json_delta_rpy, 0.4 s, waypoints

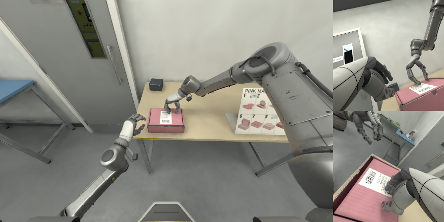R 672 -40 93, -7 -6 -100, 17 98 -7, 28, tips 15 27 134, 25 74 136, 7 70 134, -11 74 131. L 534 134 146, 75 -39 -53, -58 0 -82, 20, tips 16 -32 134, 25 -69 135, 6 -68 135, -12 -69 131. Base. Head 0 45. Camera 136 1 638, 71 0 -71, 0 -100 0

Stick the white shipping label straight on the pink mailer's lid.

{"right": {"position": {"x": 3.8, "y": -2.1, "z": -0.8}, "rotation": {"roll": -0.4, "pitch": -0.2, "yaw": -0.2}, "grip": 0.31, "thumb": {"thumb_x": 0.3, "thumb_y": 0.7, "thumb_z": 0.2}, "index": {"index_x": 0.6, "index_y": 0.1, "index_z": -0.4}, "middle": {"middle_x": -0.4, "middle_y": 8.3, "middle_z": 3.3}}, "left": {"position": {"x": -0.4, "y": -0.3, "z": 0.2}, "thumb": {"thumb_x": -0.3, "thumb_y": -0.1, "thumb_z": 0.0}, "index": {"index_x": -0.5, "index_y": -0.5, "index_z": -0.3}, "middle": {"middle_x": 0.0, "middle_y": -0.1, "middle_z": 0.0}, "ring": {"ring_x": 0.0, "ring_y": -0.7, "ring_z": -0.5}}, "base": {"forward": 0.0, "left": 0.1, "turn_left": 0.0}}
